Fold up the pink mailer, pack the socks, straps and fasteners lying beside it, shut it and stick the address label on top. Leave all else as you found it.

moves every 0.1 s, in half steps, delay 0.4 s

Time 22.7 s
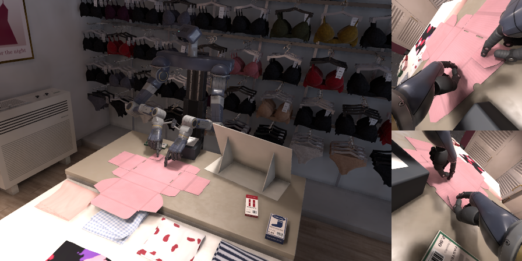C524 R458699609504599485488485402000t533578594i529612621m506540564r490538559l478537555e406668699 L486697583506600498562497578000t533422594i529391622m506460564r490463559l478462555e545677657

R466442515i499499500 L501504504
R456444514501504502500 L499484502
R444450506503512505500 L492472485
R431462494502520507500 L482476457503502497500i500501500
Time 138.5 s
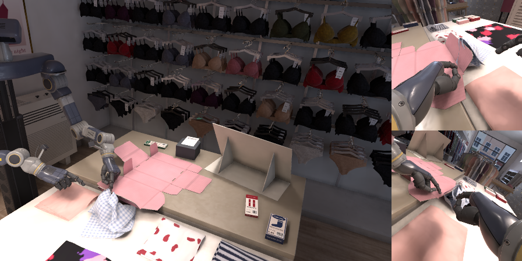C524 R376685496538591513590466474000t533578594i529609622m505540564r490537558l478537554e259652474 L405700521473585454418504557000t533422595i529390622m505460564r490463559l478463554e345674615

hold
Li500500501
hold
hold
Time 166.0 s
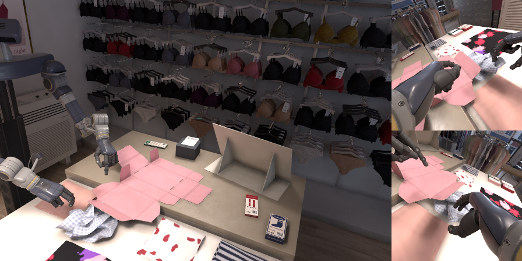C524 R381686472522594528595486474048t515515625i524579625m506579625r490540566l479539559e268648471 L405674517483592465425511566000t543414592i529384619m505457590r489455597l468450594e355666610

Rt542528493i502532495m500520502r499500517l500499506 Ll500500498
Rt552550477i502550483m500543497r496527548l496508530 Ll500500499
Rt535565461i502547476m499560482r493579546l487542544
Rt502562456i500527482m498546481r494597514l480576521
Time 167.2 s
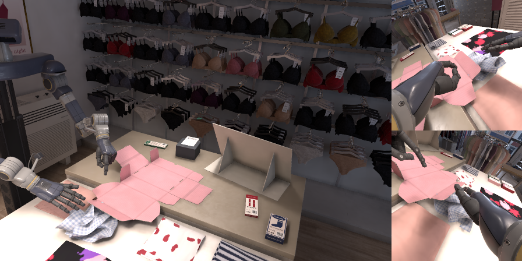C524 R381686472522594528595486474030t560600576i526641599m504649607r483636605l459617591e268648471 L405674517483592465425511566000t533422595i529391621m505460564r490463559l478463555e355666610

Rt494497500m500499488
Rt498497502m500500494r500501494l499501491
Rt500498501m500501495r500500498l500500498 L498502501
R500508506502498499500l500500499 L496518493497500503500
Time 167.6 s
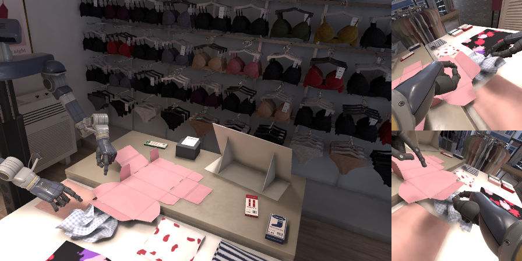C524 R381686472522594528595486473000t539582594i529614620m505541580r490538582l474541584e268648471 L405674517483592465425511566000t533422595i529391621m505460564r490463559l478463555e355666610

R501518511504498499500t500499499 L493540483496500505500
R505526512507500498500 L489560474495500509500
R509530513507500498500 L489570467495500511500
R506530514505500497500 L492568472496498507500
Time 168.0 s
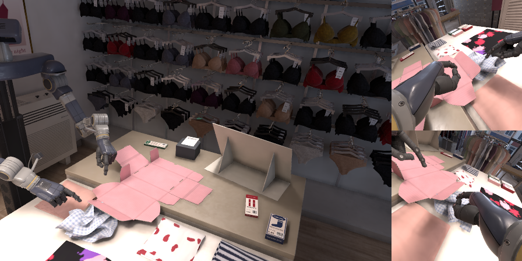C524 R381686472522594528595486474000t533579595i529610621m505540565r490537560l478537555e268648471 L405674517483592465425511566000t533422595i529391621m505460564r490463559l478463555e355666610

R504528514504498499500 L493560481497498503500
R503524511502498499500 L492550491
R503520511502500499500e507506504 L493542496
R502518509502500499500 L496530499
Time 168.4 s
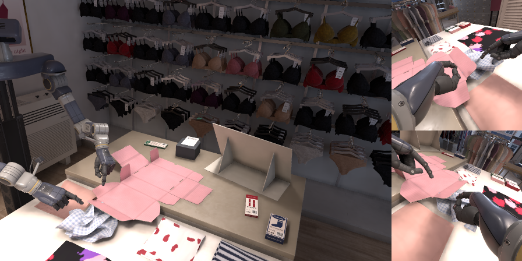C524 R382691474522592532595486474000t533578594i529610622m505540564r490537559l478537555e269651474 L403686511477590462425508566000t533422595i529390621m505460564r490463559l478463555e352668608

R502516509502500499500 L498518501
R505512516504500499500 L498510501
R510508522
R510500522 L499498504
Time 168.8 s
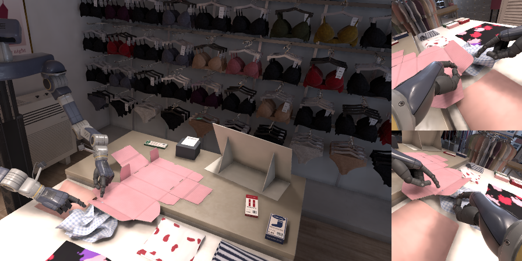C524 R383697476523591535596486474000t533578594i529610622m505540564r490537559l478537555e270654476 L401698508476589461424507565000t533422595i529390621m505460564r490463559l478463555e350670608

R507492517501500498500
R506486514502500499500
R506484514504500499500
R508482515
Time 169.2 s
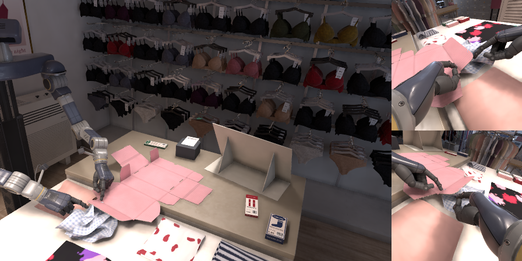C524 R385700479523590538596486474000t533578594i529610622m505540564r490537559l478537555e271656477 L401701507476589461424508565000t533422595i529390621m505460564r490463559l478463555e349670608

R509482517
R512480522498500499500
R513480527496500501500
R515484527495500503500e517484491
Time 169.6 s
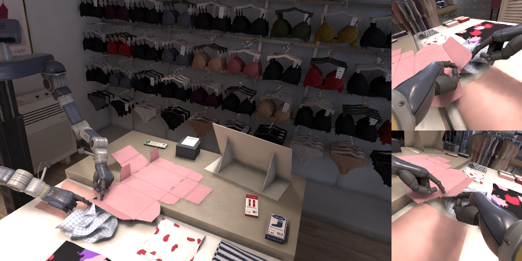C524 R386698482524589539595486474000t533578594i529610622m505540564r490537559l478537555e272656477 L401701508476589461424508565000t533422595i529390621m505460564r490463559l478463555e349670608

R515488527496500501500i501500499e519484493 Li501501501
R513492525496500501500
R511494524496500501500 Li501500501
R507498519i503500500
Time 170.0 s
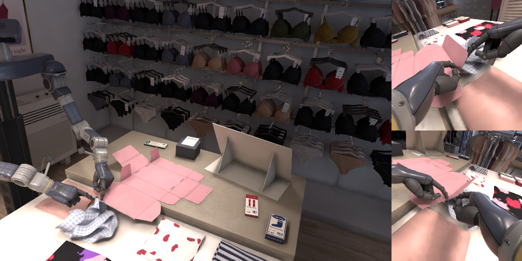C524 R389695486524589538595486473000t533578594i528610622m505540564r490537559l478537555e274654476 L401701508476589461424508565000t533422595i528390621m505460564r490463559l478463555e349670608

R502498509498498499500i504501500 Li502499499
Li503499499
Ri504500500
R500500506i504501500
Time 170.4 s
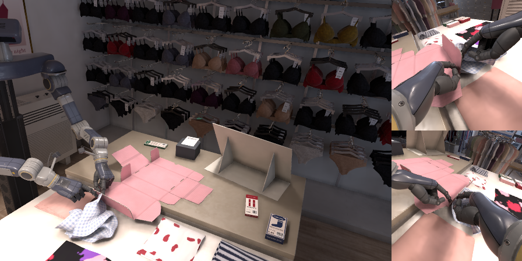C524 R392693491523591535595486473000t533578594i527609621m505540564r490537559l478537555e277652476 L402701508476589461424508564000t533422595i527391622m505460564r490463559l478463555e349670608

Li504500500
hold
hold
Ri504501499
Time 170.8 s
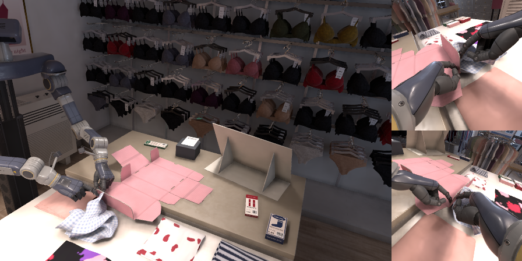C524 R392693491524591535595486473000t533578594i528609621m505540564r490537559l478537555e278652476 L402701508476589461424508564000t533422595i527390622m505460564r490463559l478463555e349670608

hold
hold
R502500513 L499498510i504500499
R506500523i503500500 L504498520
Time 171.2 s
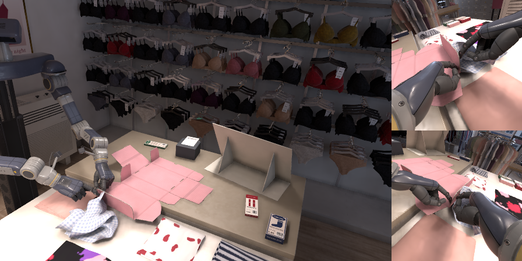C524 R393693491524591535595485473000t533578594i528610622m505540564r490537559l478537555e278652476 L402701508476589461424508564000t533422595i528390621m505460564r490463559l478463555e349670608

R508500528 L509496526i503501500
R510500528 L513496527
R508502528 L513496527i502502501
R508502530i501501500 L511498526
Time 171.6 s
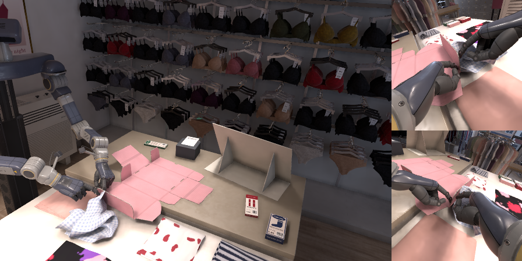C524 R393693492524591535595485473000t533578594i530610621m505540564r490537559l478537555e278652476 L402701509476589461424508564000t533422595i529389621m505460564r490463559l478463555e349670609

R510500530 L504498516i501500500
R508500528 L500498506
R505500518 Li501500500
Ri502501499
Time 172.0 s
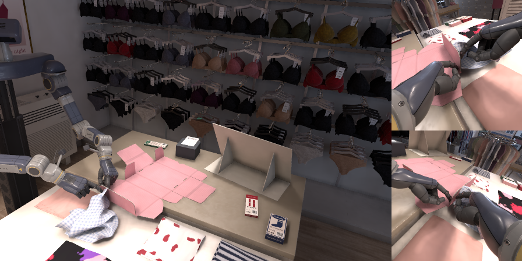C524 R395693497524591535595485473000t533578594i530610621m505540564r490537559l478537555e280653477 L405700515476589461424508564000t533422595i530391621m505460564r490463559l478463555e348671611

hold
Ri502500499
hold
R498500506i502499500
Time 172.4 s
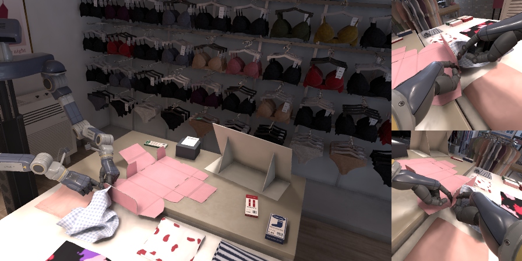C524 R397693501524591535595485473000t533578594i529611621m505540564r490537559l478537555e282653478 L406700517476589461424508564000t533422595i529391621m505460564r490463559l478463555e348672612

Li501499500
Ri503498501
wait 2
R504498516493504504500i503498501e516490496 L501498502495506511500
R509494524486510506500 L505496504487508521500i502499499
R512496529484508505500 L503496503486502525500i502499499
R515498527486504504500 L499494504491494524500
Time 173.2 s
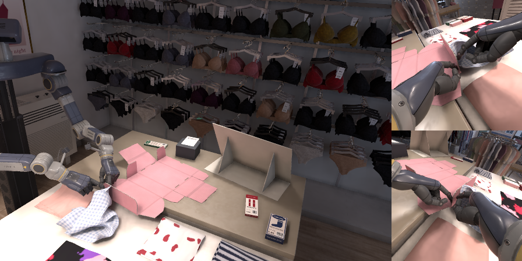C524 R397693501524591535595485473000t533578594i528611621m505540564r490537559l478537555e282653478 L406700517476589461424508564000t533422595i529391622m505460564r490463559l478463555e348672612

R511502524488500505500 L497494503493492517500i503499499
R509504519491498503500 L495496503495496509500
R504504514493498502500 Li505500500
L496498499498502499500
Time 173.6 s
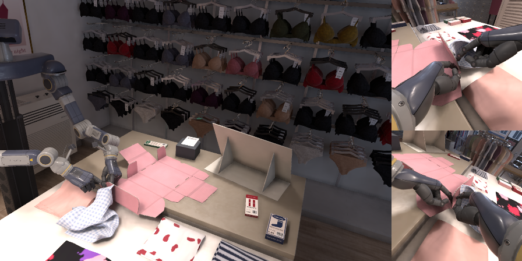C524 R399692504523594525594486468000t533578594i528609622m505540564r490537559l478537555e286652478 L406700517463581454424502565000t533422595i527390621m505460564r490463559l478463555e350670612

Ri504500500
Ri504501500 Li506501501
hold
Li506502500
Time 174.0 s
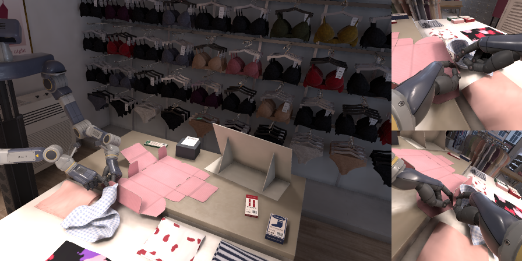C524 R400692506522596519593485468000t533578594i528609622m505540564r490537559l478537555e290652480 L406699518460578451421498561000t533422595i527389620m505460564r490463559l478463555e350671612

Li507500500
Li507501500l501499500
R498502506501496502500i505500499 Li507502500
R494500494506496500500
R487498479513496498500i505501499
R482500471513496498500 Li506502500
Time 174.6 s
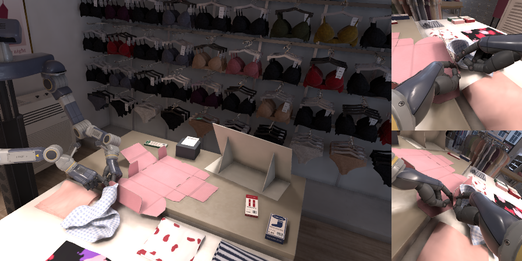C524 R400692506522596519593485468000t533578594i528609622m505540564r490537559l478537555e290652480 L406699518461578451421499561000t533422595i527389621m505460564r490463559l478463555e350671613

R480504471511496497500e473496486 Ll499500500
R477508474509496498500i501501499 L498500499501504496500
R477508474 L501500502502506492500e511494503
R468502480502498501500 L505498506505506489500i502502500
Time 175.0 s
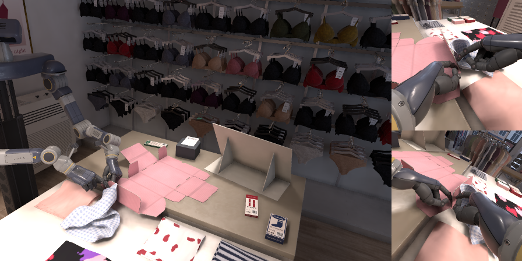C524 R399692504523594523594485468000t533578594i531609621m505540564r490537559l478537555e287652479 L406699518461578451421499561000t533422595i529390621m505460564r491463559l479462554e350671613

R457494485i499501500 L506498508505506489500i498500500
R447482490499502498500i497500501 L504498507505506489500i495499500
R440470497493504496500 L505498506505504491500i495498500
R448454505479510494500 L503498505502502494500
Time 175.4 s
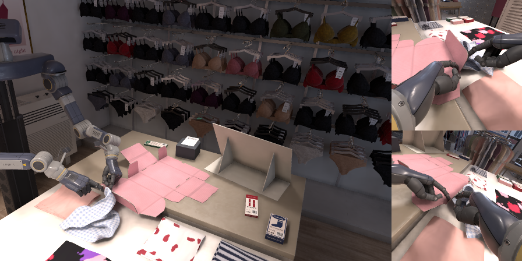C524 R395693498524592530594486469000t533578594i532610621m505540564r490537559l478537555e281653477 L406699518462579452422500563000t533422595i534391621m505460564r490463559l478462554e350671613

R461442511468518488500
R471444512469518486500 Li499500500
R478454510474516488500e492520519
R488472507483510493500e500508508
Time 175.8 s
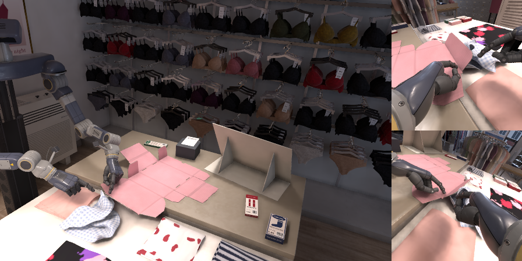C524 R384690495526592528593483468000t533578594i530611621m505540564r490537559l478537555e270655476 L408699519467584457425504566000t533422595i530391621m505460564r490463559l478462554e352670613

Re503502503
hold
hold
hold
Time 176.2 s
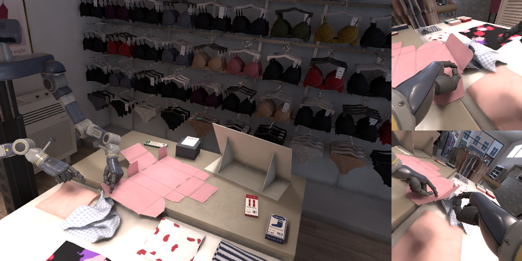C524 R378680496536593506587469462000t533578594i529610622m505540564r490537559l478537555e264661481 L408700519467584457425504566000t533422595i529390621m505460564r490463559l478462554e352670613

hold
Rt500500501
Rt499491511i499499501m500499507
Rt495463529i497498502m500504532r500501501
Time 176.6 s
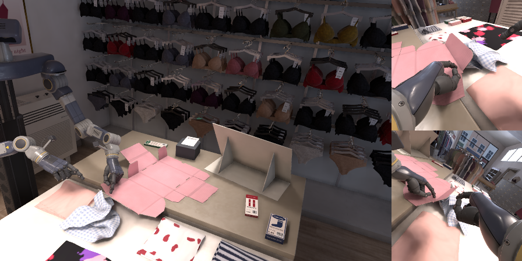C524 R377678496538593501586465461000t533578594i529610622m505540564r490537559l478537555e264661482 L408700519467584457425504566000t533422595i529390621m505460564r490463559l478462554e352670613

Rt490435530i495496502m500527553r500500502l501501501
Rt487426517i496496502m501559550r500501504l501501503
Rt487446502m501555528r500501504
Rt491470496m501534507
Rm501517500l501500501
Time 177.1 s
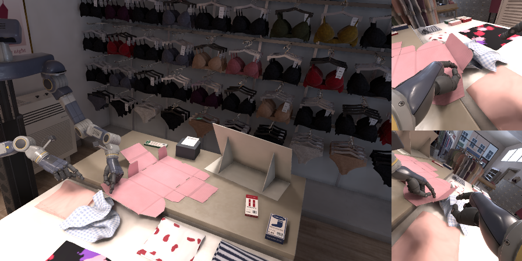C524 R377678496538593501586465462003t530556616i527609623m505539586r490538560l478537555e264661482 L408700519467584457425504566000t533422595i529390621m505460564r490463559l478462554e352670613

Rr500501501l501500501
Rr500501501
R499500502t500503501i500497501m500498499r500501501l500501501 L501494504
R506504502495502494500t500503501r500501501 L505476510
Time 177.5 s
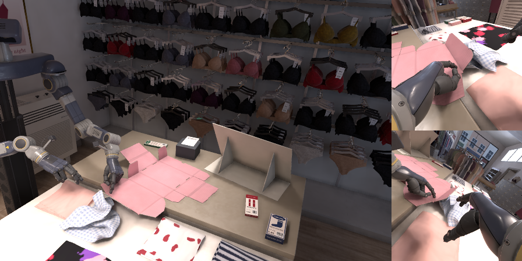C524 R377677496538593501586465462096t516490624i524606624m506599626r490539564l478538558e264661482 L408700519467584457425504566000t533422595i529390621m505460564r490463559l478462554e352670613

R510508503490506491500t500507501i500496501m500496500r500501501l500501501 L511458520
R513510506487508488500i500495500m500495500 L518446529
R517510505486508485500t500506500i500490500m500490500r500500501 L523438534
R522512504486508485500t500505500i500496500m500495500 L528426540
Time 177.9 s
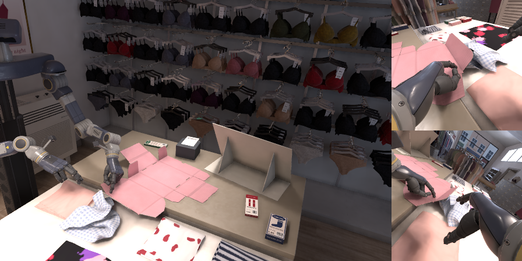C524 R378678496538592500585465461096t515489623i524604625m506604625r490540565l479539559e264661482 L409699520467584458425504566000t533422595i529390621m505460564r490463559l478462554e352670613

R522514504484510483500t500510500i500492500m500492500 L529420542502500499500
R522516504482510482500t500506500i500495500 L536420546506500495500
R520516504482510482500t500509500i500491500m500490500 L543430551514498490500
R520516502484510483500t500502500i500499500m500499500e509524547 L547454546527494481500
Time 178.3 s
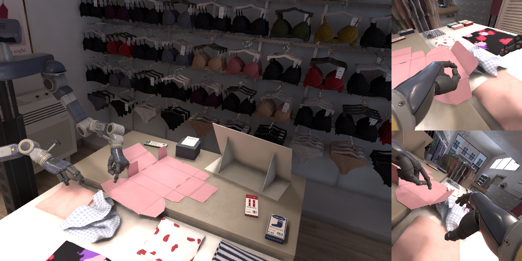C524 R382680496547588489579453461083t515497624i524595625m506596625r490540566l479539560e264667488 L413687526467584457425504566000t533422595i529390621m505460564r490463559l478462554e354668615

R520516502484510485500t500510500i500497500m500496500r500500498l500500499e511518539 L546476541537490476500
R519514499484510485500t500504500i500496500m500495500r499500500l501500500e513514533 L545488537542490473500
R517514499488508486500t500511500i500489500m500488500r500500501 L545490532540490472500
R513510500489506488500t500509500i500488500m500488500r500500501 L538492526535490475500
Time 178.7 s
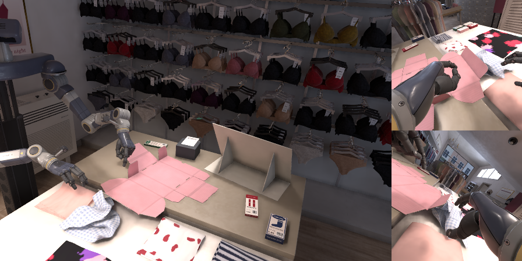C524 R387683497556579475569439462066t515507624i524587626m506587625r490540566l479539560e265675500 L422671536473589464424504565000t533422595i529390621m505460564r490463559l478462554e362663617

R508504500490504491500t500504500i500499500m500498500 L525496520527494481500
Rt501512498i499495499m500495498r500500498l500500498 L512498510514498490500
Rt500502500i500496500m500498500r500501500l499500500
R498500499t500505499i500494499m500495499r500500499l500500499
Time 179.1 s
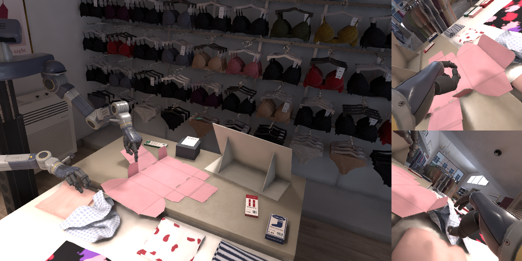C524 R392687496562570464560428464049t515515624i524580626m506579625r490540566l479539560e267678507 L433669545494599490420501559000t533422595i529390621m505460564r490463559l478462554e369656616

Rt499496501i501500500m500501501r500500501l500500501
Ri500500501m500500501
R498498501i500501501
Rt500499500 L498498501
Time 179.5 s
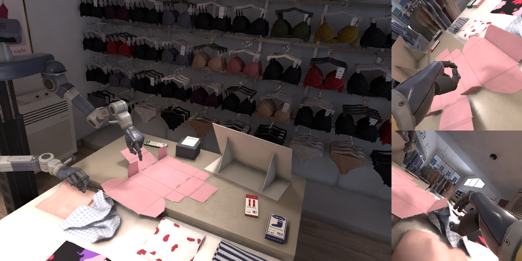C524 R393687496564567461557426466035t516523624i523574625m506573625r490540565l478539559e268678508 L436669547500600500418500558000t533422595i529390621m505460564r490463559l478462554e370653616

L496498501
hold
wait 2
Lt500503504i500500501m500500502
Lt498518518i498501502m500502515r500499500
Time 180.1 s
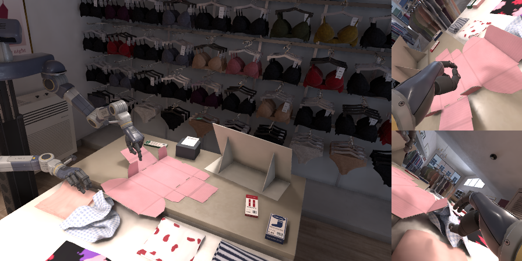C524 R393687496564567461557426466038t515520624i524573626m506573626r490540566l478539560e268678508 L436669547500600500419500558000t533422595i529390621m505460564r490463559l478462554e370653616

Lt492552531i496506503m500484546r500499502l500500501
Lt486574525i496505503m500456557r500499503l501499503
Lt487562511i497502501m501436541r500498506l501499504
Lt490539499i499500501m501450515
Lt494520496l500500503
